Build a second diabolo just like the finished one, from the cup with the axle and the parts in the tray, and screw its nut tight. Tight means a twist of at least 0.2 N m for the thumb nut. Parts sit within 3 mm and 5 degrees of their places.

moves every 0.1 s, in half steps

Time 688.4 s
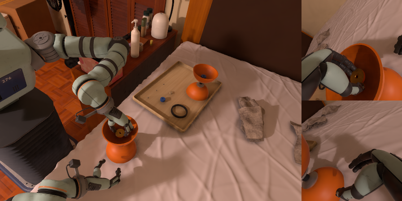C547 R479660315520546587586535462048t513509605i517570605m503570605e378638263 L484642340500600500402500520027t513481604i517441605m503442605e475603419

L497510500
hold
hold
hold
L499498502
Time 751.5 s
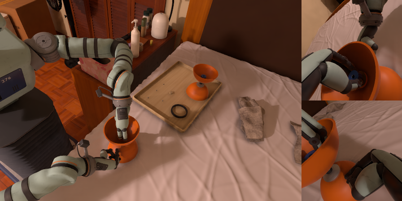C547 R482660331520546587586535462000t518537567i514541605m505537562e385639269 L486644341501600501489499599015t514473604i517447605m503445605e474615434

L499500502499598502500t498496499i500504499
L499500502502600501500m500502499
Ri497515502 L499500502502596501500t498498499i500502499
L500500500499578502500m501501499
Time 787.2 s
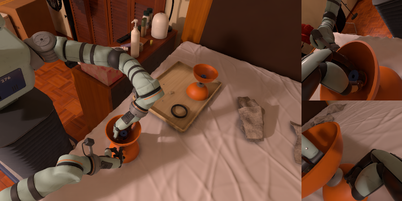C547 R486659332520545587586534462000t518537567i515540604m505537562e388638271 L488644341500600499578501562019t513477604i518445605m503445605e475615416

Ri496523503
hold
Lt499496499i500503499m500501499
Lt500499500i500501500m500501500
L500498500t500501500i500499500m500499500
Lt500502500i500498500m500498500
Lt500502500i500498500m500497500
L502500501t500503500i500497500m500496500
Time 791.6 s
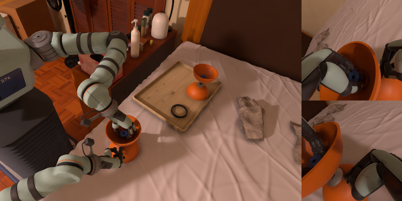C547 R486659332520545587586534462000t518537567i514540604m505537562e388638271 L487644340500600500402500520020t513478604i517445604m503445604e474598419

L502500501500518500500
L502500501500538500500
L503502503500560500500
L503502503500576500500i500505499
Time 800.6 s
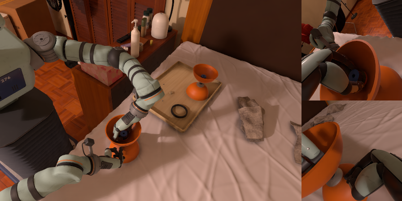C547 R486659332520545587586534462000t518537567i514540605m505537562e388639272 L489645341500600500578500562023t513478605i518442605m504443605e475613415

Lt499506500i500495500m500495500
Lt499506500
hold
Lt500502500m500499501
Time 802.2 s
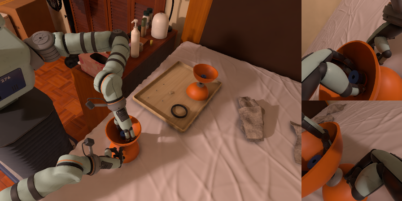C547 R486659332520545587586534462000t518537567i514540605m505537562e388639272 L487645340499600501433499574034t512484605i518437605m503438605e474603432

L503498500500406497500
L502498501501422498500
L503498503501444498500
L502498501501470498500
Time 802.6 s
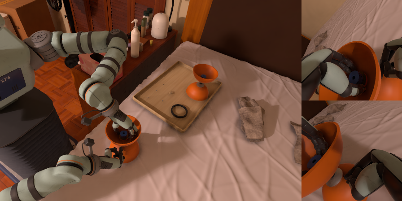C547 R486659332520545587586534462000t518537567i514540605m505537562e388639272 L488645340500600499402500522034t512484605i518437605m503438605e474597421

hold
hold
L502500504
Lt500496500i500502500m500503500
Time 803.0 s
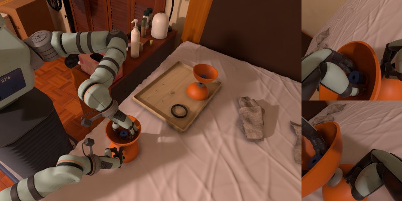C547 R486659332520545587586534462000t518537567i514540605m505537562e388639272 L488645340500600500402500520034t512484605i518437605m503438605e474596420

Lt500494500i500505500m500505500
hold
Lt500495500i500505500m500505500
Lt500500499i500505500m500504500
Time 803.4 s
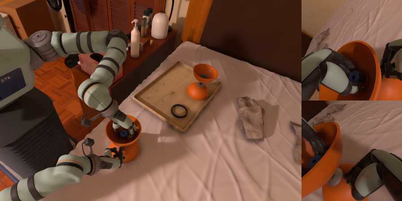C547 R486659332520545587586534462000t518537567i514540605m505537562e388639272 L488645340500600500402500520025t512480605i518443605m503443605e474596420

Lt501496499i499501500m500501500
Lt501491498i499502499m500501499
Lt501488498i499504499m501501499
Li500504499
Lt501488497i500505499m500502499
Ri497521503
hold
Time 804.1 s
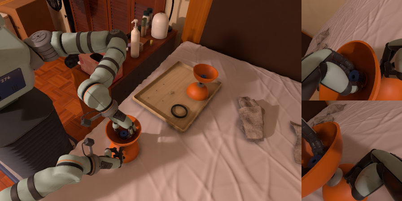C547 R486659332520545587586534462000t518537567i514540605m505537562e388639272 L487645340500600500402500520020t512478604i517445605m503446604e474596420

hold
L504500501500518500500
Ri496521503 L503500500500538500500
L503500503500558500500
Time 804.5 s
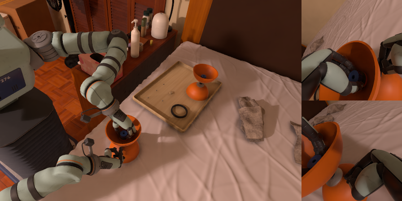C547 R485659332520545587586534462000t518537567i515540605m505537562e388639272 L487645340500600500408500539020t513478604i517445605m503446604e474598423

L503500503500576500500
L503500503500584500500
L503500503499586502500
L504500501499586502500t499489497
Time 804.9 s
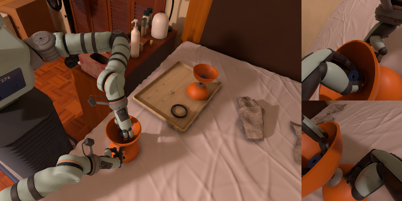C547 R486659332520545587586534462000t518537567i514540605m505537562e388639272 L487645341500600501449499586019t514478604i517445605m503446604e474604433

L504500501499584502500
L504500501499584502500
L504500501498584499500
L502500501498584499500t500492498m500502500
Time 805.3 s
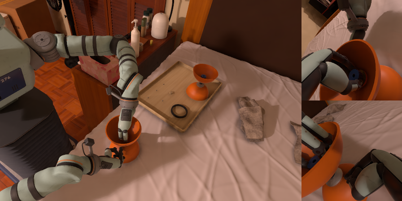C547 R486659332520545587586534462000t518537567i514540605m505537562e388639272 L488645341501600501511499599014t514474603i517447604m503447604e474610433

L502502501499584502500
L501500498500586503500i500504499
L501500498500584500500i500505499
L500500500500568500500
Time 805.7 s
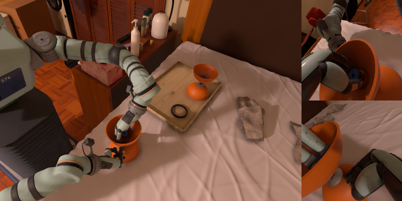C547 R486659332520545587586534462000t518537567i514540605m505537562e388639272 L489645341500600500567500574014t515473603i518446605m503447604e475614421

Ri496521503 L500500500500548500500
L502500501500526500500t498493498
Lm501502500
hold
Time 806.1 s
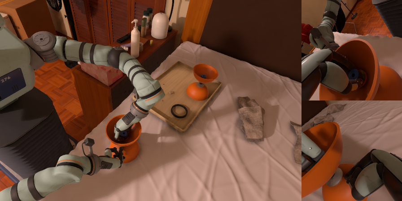C547 R486659332520545587586534462000t518537567i514540605m505537562e388639272 L489645341500600500578500562014t515473603i518446605m503447605e475614415

Lt498497500i500503499m501501500
Lt498498500i500502500
L499498502t499499500i500501500m500501500
Lt500500499i500499500m499500500
Lt500501500m500499500
Lt500501500i500498500m500498500
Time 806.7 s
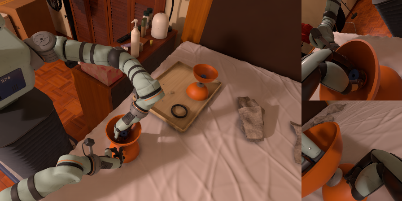C547 R486659332520545587586534462000t518537567i514540605m505537562e388639272 L489645341500600500578500562017t515475604i518445605m503445605e475613416

L502498501t500502500i500497500m500497500
Lt500506500i500494500m500492500
Lt499509500i500494500
Lt498511500i500495500
Lt498506500
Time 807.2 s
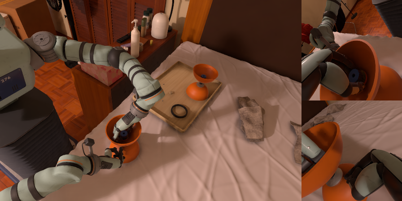C547 R486659332520545587586534462000t518537567i514540605m505537562e388639272 L489645341500600500578500562029t514481604i518439605m503439605e475613415

L499500502500498500500t499502500
L499500502500480500500t499499501
L502500501500456500500
L502498501500430500500e501494558
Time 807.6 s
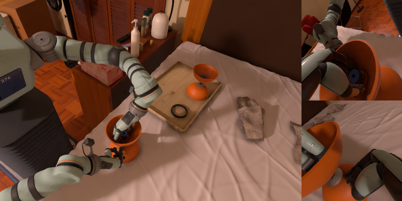C547 R486659332520545587586534462000t518537567i514540605m505537562e388639272 L489645341501600500571499571035t513485604i518438605m503437605e475614420

L500498503500412500500
L500498503499404502500
L502498501497402500500
L502498501498402499500
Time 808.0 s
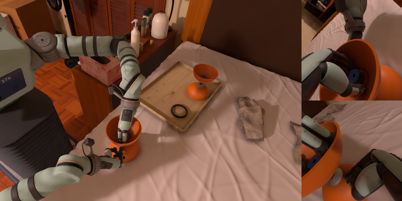C547 R486659332520545587586534462000t518537567i514540605m505537562e388639272 L488645341500600501501499600034t513484605i518438605m503437605e474608434

L500498500498404499500
L500498500497404500500
L501498498499402502500
L503498500500400500500
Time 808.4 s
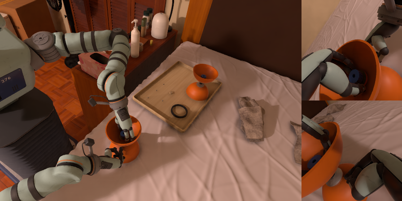C547 R486659332520545587586534462000t518537567i514540605m505537562e388639272 L488645341499600500440499580034t513484605i518438605m503437605e474601432

L503500500501404498500
L503500500503424497500
L502498501503446497500
L500498503501470498500
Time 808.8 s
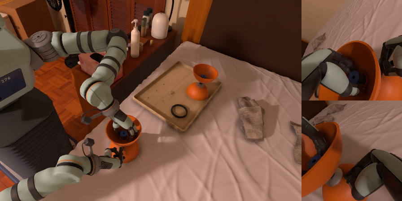C547 R486659332520545587586534462000t518537567i514540605m505537562e388640272 L488645340500600500403500524033t513484605i518438605m504438605e474596421

Lm500498500
L502500501m500499500
hold
Lt500496499i500502500m500502500
Lt500494499i500504500m500504500
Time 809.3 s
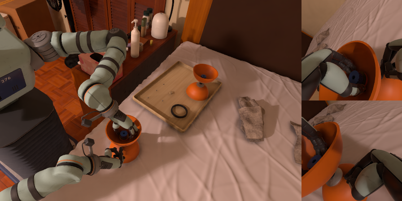C547 R486659332520545587586534462000t518537567i514540605m505537562e388639272 L488645340500600500402500520034t513484605i518438605m503438605e474595419

Lt500495500i500504500
Lt500499500i500504500m500504500
Lt500502500i500504500m500504500
Lt500499500i500500501m500499500
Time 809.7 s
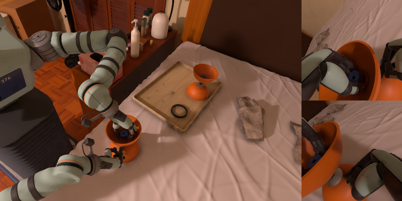C547 R486659332520545587586534462000t518537567i514540605m505537562e388639272 L488645340500600500402500520026t513482604i518443605m503443605e474595419

Lt500495499i500501500m500499500
Lt501489498i500504499m500501500
Lt501488497i500506498m500503499
hold
Lt501489498i500504499m500503500
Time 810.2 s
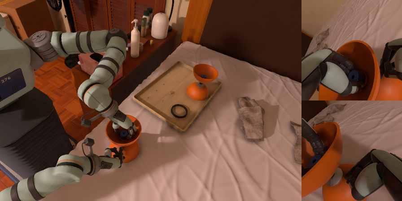C547 R486659332520545587586534462000t518537567i514540605m505537562e388640272 L487645340500600501402500521021t513478604i518446605m503445604e474595419

hold
Ri497520503 Lm500501500
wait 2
L503500500500516500500
L503500500500538500500
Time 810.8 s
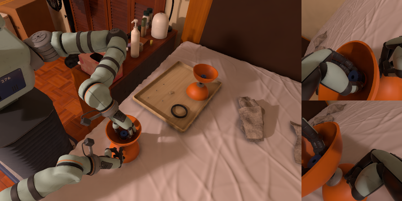C547 R486659332520545587586534462000t518537567i515540605m505537562e388640272 L487645340500600501404500529020t513478604i518446605m503445604e474596420

L503500503499560502500
Ri496520503 L503500503499576502500
L503500503500584500500
L503500503500586500500t498490498
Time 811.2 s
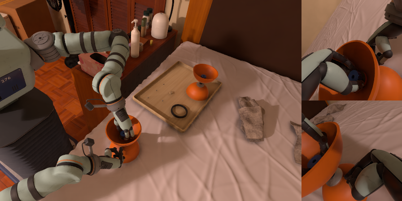C547 R486659332520545587586534462000t518537567i514540605m505537562e388640272 L487645340500600501436499577020t515478604i518446605m503445604e474602431

L503500503497584500500
L503500503497584500500
Ri496519503 L503500503500586500500
L504500501499586502500t497491497
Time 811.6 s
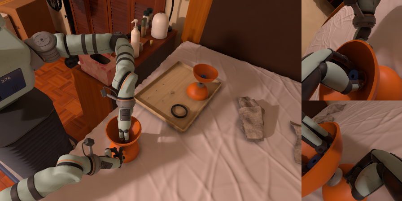C547 R486659332520545587586534462000t518537567i514540605m505537562e388640272 L488645341500600501487499599019t515477605i518445605m503445604e474607435

L504502501499584502500
L504502501499584502500t495492497i499506498m500502499
L503500500500586500500
L503500500500584500500
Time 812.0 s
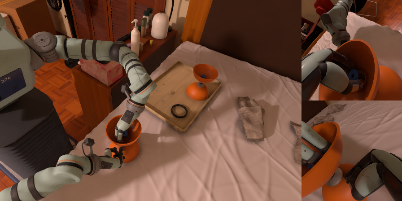C547 R486659332520545587586534462000t518537567i514540605m505537562e388639272 L489645341500600500556500583020t516476604i517444605m503445604e475612425

L503500500500568500500
L502500501500548500500
L500498503500526500500
hold
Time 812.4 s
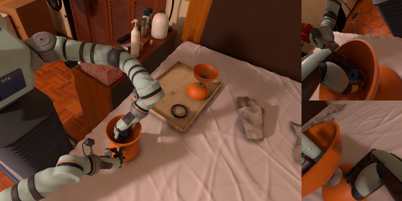C547 R486659332520545587586534462000t518537567i514540605m505537562e388639272 L489645341500600500578500563019t514476604i517443605m503445604e475613416

Lt495493498i500508498m501501500
hold
Lt496495499i500506499
Lt499498500i500502500m500501500
L502498501t501500500i500499500m499500500
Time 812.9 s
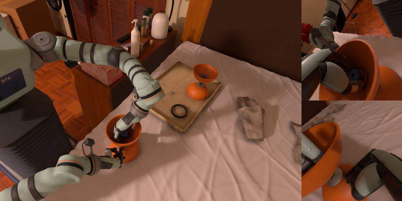C547 R486659332520545587586534462000t518537567i514540605m505537562e388639272 L489645341500600500578500563020t514476604i517443605m504445604e475613416

Lt500501500i500499500m499499500
Lt500502500i500498500m500498500
Lt499503500i500498500m500497500
Lt500504500i500496500m500496500
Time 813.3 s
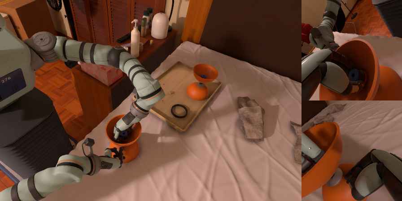C547 R486659332520545587586534462000t518537567i514540605m505537562e388639272 L489645341500600500578500562023t515478604i517441605m503444604e475613416

Lt499504500i500497500m500496500
Lm500496500
Lt499503500
L499498502500498500500t499502500m500498501
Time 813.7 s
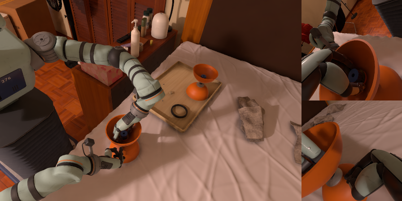C547 R486659332520545587586534462000t518537567i514540605m505537562e388639272 L489645341500600500578500562031t514482604i517438605m503439604e475613416

L499498502500480500500
L500500500500456500500e500496537
L502500501500432500500
L502498501500412500500
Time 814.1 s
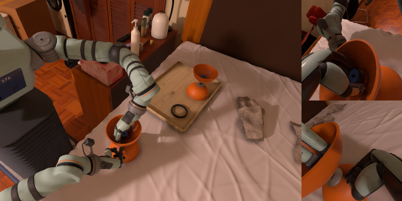C547 R486659332520545587586534462000t518537567i514540605m505537562e388639272 L489645341500600501555499584033t513483604i517438605m503438605e475612424

L502500501498404499500
L502500501498402499500
L500500500497402500500
L500498500497402500500m500499500
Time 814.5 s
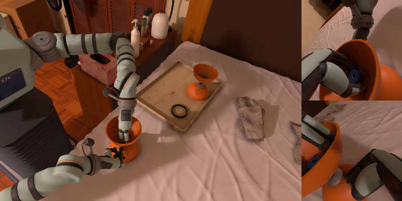C547 R486659332520545587586534462000t518537567i514540605m505537562e388639272 L488645341501600501483499599033t513484604i517438605m503438605e474605435

L502500501499402502500
L503500500500402500500
L501500498500402500500
L501500498500404500500
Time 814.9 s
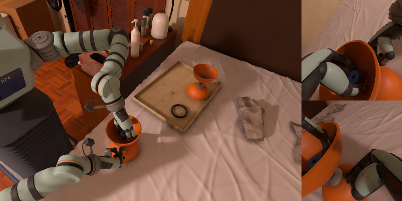C547 R486659332520545587586534462000t518537567i514540605m505537562e388639272 L488645340500600500420500560033t513484604i517438605m504437605e474599429

L502498501500422500500
L502498501501444498500
L502500501501470498500
hold
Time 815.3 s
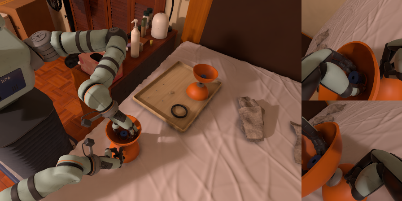C547 R486659332520545587586534462000t518537567i514540605m505537562e388639272 L488645340501600500402501520033t513484604i517438605m503437605e474594419

hold
L500498503
L502498504t499498500i500503500m500503500
Lt499496500i500505500m500505500
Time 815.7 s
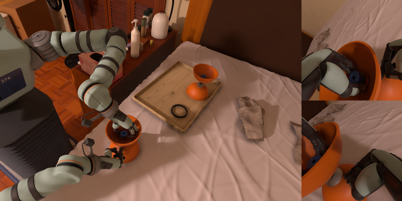C547 R486659332520545587586534462000t518537567i514540605m505537562e388639272 L488645340501600501402501520032t513483604i517439605m503438605e474594419

hold
Lt500496500i500505500m500505500
Lt500499500i500501500m501500500
Lt501496499i500502499m500500499
Lt501492498i500504498m500501499
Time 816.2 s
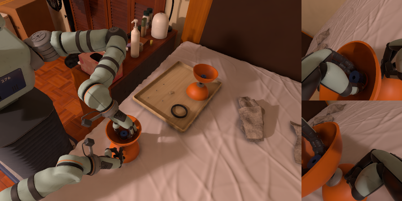C547 R486659332520545587586534462000t518537567i514540605m505537562e388639272 L488645340501600501402500520025t513481604i517444605m504443605e474594419

Lt501490498i500505499
Lt501490498i500505499m500503500
hold
Lt501490498m500502500
Li500505499m500502500
Lt501489498
hold
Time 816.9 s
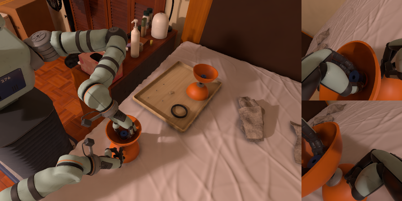C547 R486659332520545587586534462000t518537567i514540605m505537562e388639272 L488645340501600501402500520020t513479604i518446605m504446604e474594419

hold
L503498500499518502500
L503500500499538502500
Ri497519503 L503500503500558500500
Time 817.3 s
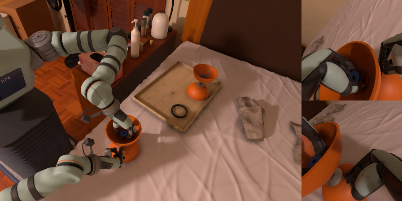C547 R486659332520545587586534462000t518537567i514540605m505537562e388639272 L488645340500600500408500539020t514479604i518447605m503446605e474596423

L503500503500576500500
L503500503499584502500t498490498
L503500503499586502500t496490498
L505500504498586499500t494491498
